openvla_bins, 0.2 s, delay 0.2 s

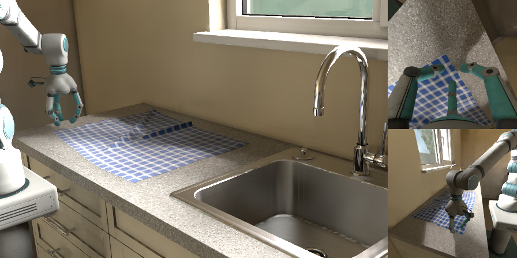R -493 -38 1919, 1 93 36, 46 -32 83, 44, tips 0 -32 179, 27 16 179, -27 16 179. Camera 538, -5 -96 -29

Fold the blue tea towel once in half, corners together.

127 138 132 128 128 128 61 128 128 128 128 128 128 128 128 128
